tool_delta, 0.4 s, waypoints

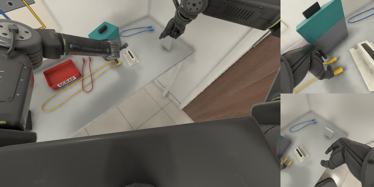R 103 331 442, -59 81 -4, 55 43 71, 13, tips 13 21 104, 13 58 105, 6 36 62, -8 34 56, -18 33 50. L -164 530 487, 13 98 13, 71 0 -70, 14, tips 14 -21 91, 14 -58 92, 5 -37 62, -8 -34 55, -18 -33 50. Base. Head -7 64. Camera 558, 0 90 43, 100 0 0

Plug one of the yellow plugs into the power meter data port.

R500500500500500500501t500501500i500499500m500500501r499500500l500500500 L504491508500500501501t500501500i500500500m500500500l500500500 B500500500
